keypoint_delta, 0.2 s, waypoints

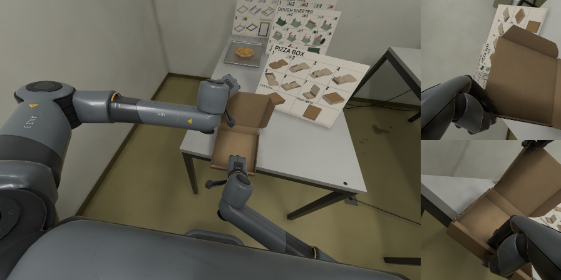R 91 624 286, 5 98 18, 20 -18 96, 4, tips 17 36 123, 24 56 125, 6 57 125, -13 56 121. L 48 403 487, -22 81 54, -70 25 -67, 0, tips 14 -43 122, 24 -50 123, 6 -45 63, -14 -43 56. Base. Camera 1362, 0 82 58, 100 0 0

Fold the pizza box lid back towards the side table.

R504488519495500478493506469t505528487i499485494m500494497r500496498 L490529493506497507518497507t514475488i498523487m500500500r500501500 B500500500
